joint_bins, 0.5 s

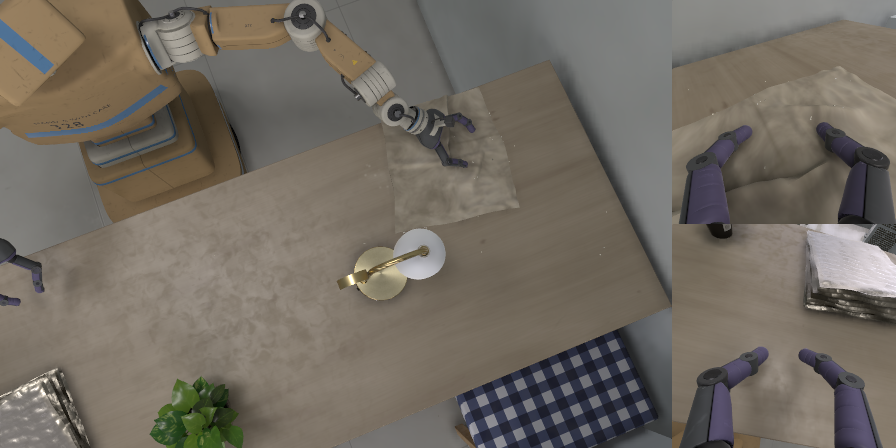R joints 161 31 -110 117 -72 7 -107, 504 -214 870, 67 2 -74, 17 -98 12, 34, tips 0 -26 146, 0 25 147. L joints 135 72 -127 58 -41 -26 -148, 523 823 762, 50 71 -50, 82 -58 0, 74, tips 0 46 146, 0 -45 147. Torso joints 167. Camera 772 382 1937, -16 6 -99, 36 93 0

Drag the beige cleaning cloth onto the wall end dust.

128 128 128 128 128 128 128 69 128 128 128 128 128 128 97 113 125 83 168 153 125 150 128 128 129 128 128 128 128
